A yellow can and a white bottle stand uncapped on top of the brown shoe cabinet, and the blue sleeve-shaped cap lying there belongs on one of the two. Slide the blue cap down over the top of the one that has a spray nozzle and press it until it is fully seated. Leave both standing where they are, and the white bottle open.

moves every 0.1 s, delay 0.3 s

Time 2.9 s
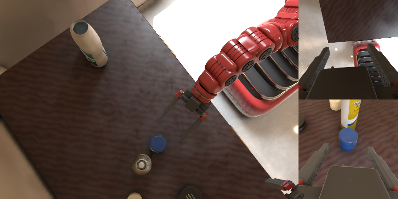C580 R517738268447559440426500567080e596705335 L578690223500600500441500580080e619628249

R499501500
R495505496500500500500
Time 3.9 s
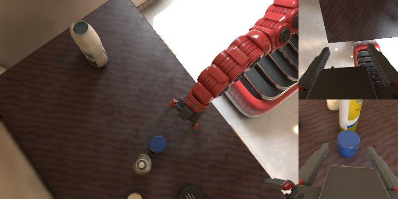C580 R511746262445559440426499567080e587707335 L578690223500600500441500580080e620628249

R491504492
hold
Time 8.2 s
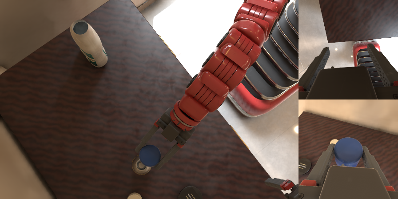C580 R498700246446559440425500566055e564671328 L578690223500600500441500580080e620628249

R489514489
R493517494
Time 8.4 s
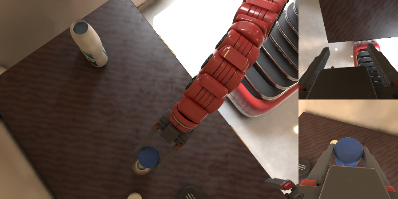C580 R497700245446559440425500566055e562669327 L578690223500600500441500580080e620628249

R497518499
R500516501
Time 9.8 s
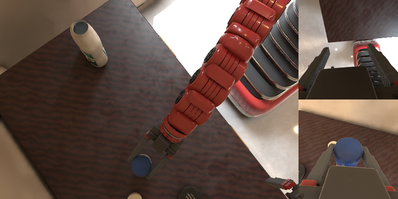C580 R492710240446558439425500566055e557664322 L578689224500600500441500580080e619628249

R501498502
R501495502
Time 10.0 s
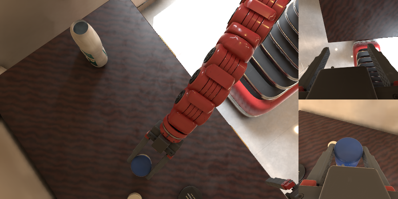C580 R492710240446558439425500566055e557664322 L578689224500600500441500580080e619628249

hold
R502494503
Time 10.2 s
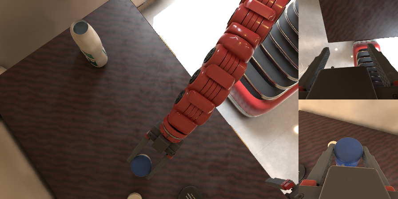C580 R492710240446558439425500566055e557664322 L578690223500600500441500580080e619628249

hold
hold
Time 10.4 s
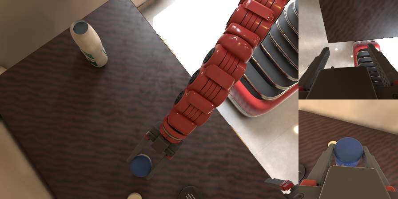C580 R492710239446559440425500566055e557664322 L578690223500600500441500580080e619628249

hold
hold
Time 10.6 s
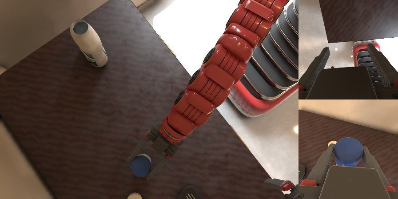C580 R492709240446559440425500566055e557664323 L578690223500600500441500580080e620628249

R502500501
R502503501
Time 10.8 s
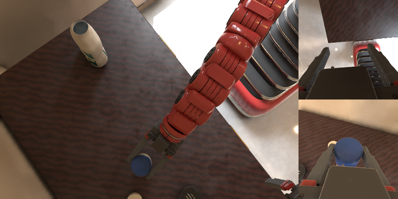C580 R492709240446559440425500566055e557664323 L578689223500600500441500580080e620628249

hold
R502501502500500500525
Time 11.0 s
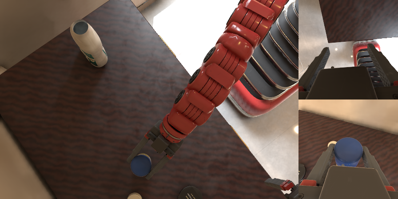C580 R492709240446559440425500566055e557664323 L578690223500600500441500580080e620628249

hold
hold
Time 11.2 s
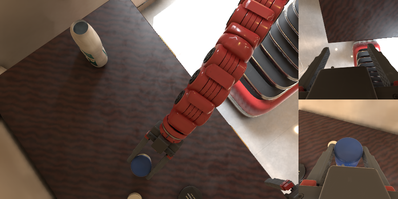C580 R492710239446559440425500566055e558665323 L578690223500600500441500580080e620628249

hold
hold
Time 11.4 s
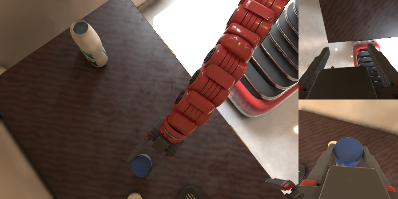C580 R492710240446559440425500566065e558665323 L578690223500600500441500580080e620628249

R501499502
R502499503
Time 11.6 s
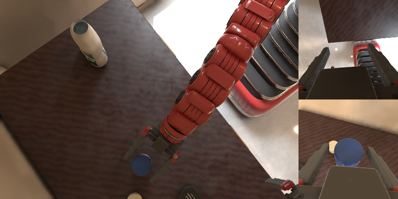C580 R492710240446559440425500566080e558665323 L578690223500600500441500580080e620628249

R507497509e503506508
R514494516e508517515
R523488524e518527520
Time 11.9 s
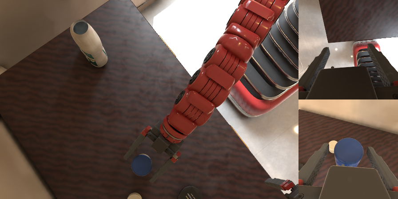C580 R492710240446559440425500566080e558665323 L578690223500600500441500580080e620628249

R529485531e530530520
R531481535
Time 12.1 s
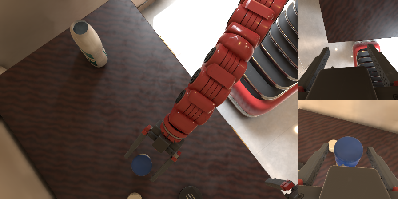C580 R493709241446559440425500566080e559667325 L578690223500600500441500581080e620628249

R530480536e546524507
R526483533e545520499
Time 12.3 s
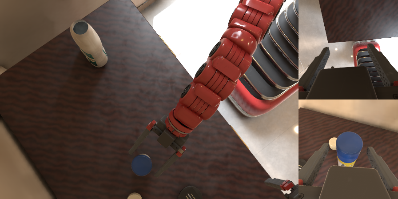C580 R498708245447559440425499566080e563673328 L578690223500600500441500580080e620628249

R521488528500501500500e537516493
R515494520e526512493
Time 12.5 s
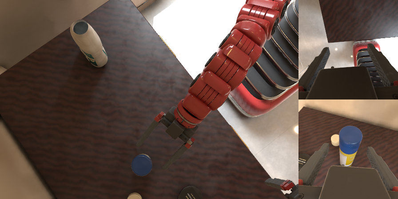C580 R503704251447559439425500566080e571677330 L578689223500600500441500580080e620628249

R509497513e515506496 L500499501
hold
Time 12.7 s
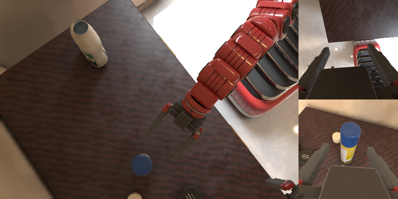C580 R507702255447558439425500566080e578680329 L578690223500600500441500580080e619628249

R502499503
hold
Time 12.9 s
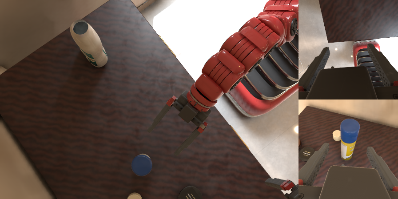C580 R509701258447559439425501566080e581681329 L578690223500600500441500581080e619628249

hold
hold
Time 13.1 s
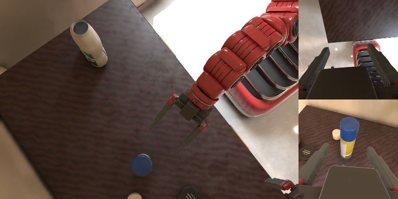C580 R509701259446559439425500566080e582681328 L578690223500600500441500581080e619628249

hold
hold
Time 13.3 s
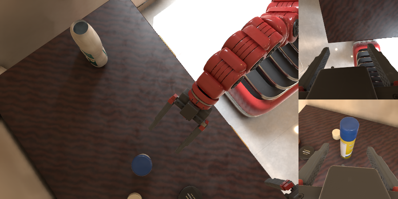C580 R509701259446559440425500566080e582681328 L578690223500600500441500580080e619628249

hold
R501498501
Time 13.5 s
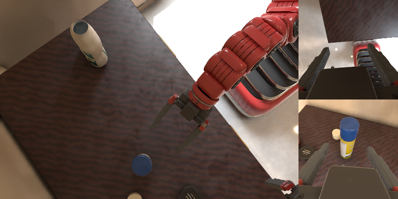C580 R509701258446559440425500566080e582681328 L578690223500600500441500580080e619628249

hold
hold
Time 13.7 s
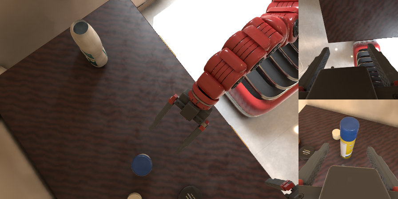C580 R509701258446559440425500566080e582681328 L578690223500600500441500580080e620628249

hold
hold
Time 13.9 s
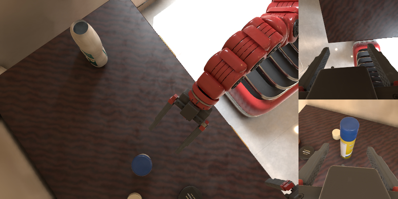C580 R509701258446559440425500566080e582681328 L578690223500600500441500580080e620628249

hold
hold
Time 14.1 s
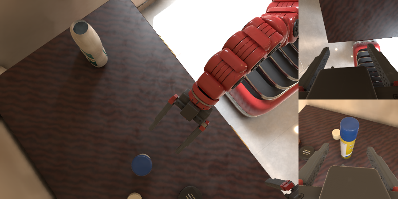C580 R509701258446559440425500566080e582681328 L578690223500600500441500580080e619628249

done
